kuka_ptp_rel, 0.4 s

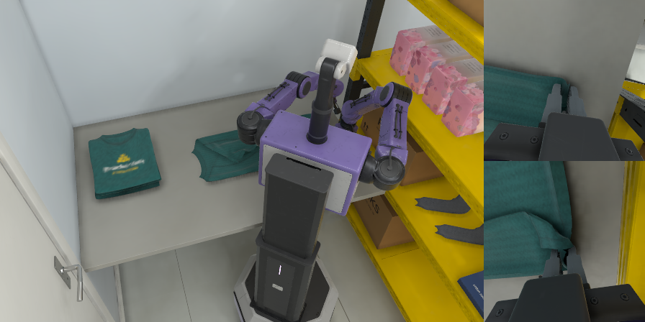R joints 116 -9 26 84 -12 -44 7, 487 -20 16, -7 8 -99, 69 -72 -10, 13. L joints 100 -13 9 46 -10 -63 90, 648 139 19, 11 24 -97, 69 -71 -10, 14. Torso joints 759. Base. Camera -931 -208 1423, 60 29 -75, 44 -90 0

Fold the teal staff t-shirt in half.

R: PTP_REL {A1 0.34, A2 -0.50, A3 0.17, A4 0.45, A5 0.03, A6 0.41, A7 0.42}
R: GRIP(6.5)
L: PTP_REL {A1 1.06, A2 0.20, A3 -0.13, A4 2.10, A5 -0.31, A6 1.29, A7 -0.13}
L: GRIP(6.0)
